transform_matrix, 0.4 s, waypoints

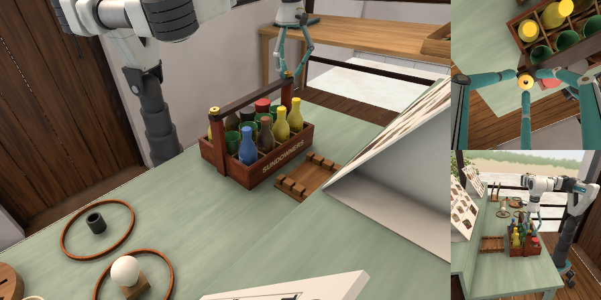R 564 81 232, 0 0 -100, -98 -21 0, 38, tips 0 -26 200, 22 12 199, -22 13 200. Base. Camera 819 -732 566, -44 67 -60, 87 48 -9
matrix: 0.211 -0.977 0.001 0.564 -0.977 -0.211 -0.003 0.081 0.003 -0.001 -1.000 0.232; gripper: 0.038; thumb: 0.000 -0.026 0.200; index: 0.022 0.012 0.199; middle: -0.022 0.013 0.200
base: 0.000 0.000 0.000

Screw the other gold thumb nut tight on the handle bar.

matrix: 0.883 -0.470 -0.001 0.565 -0.470 -0.883 -0.001 0.081 0.000 0.001 -1.000 0.232; thumb: 0.000 -0.025 0.199; index: 0.022 0.012 0.200
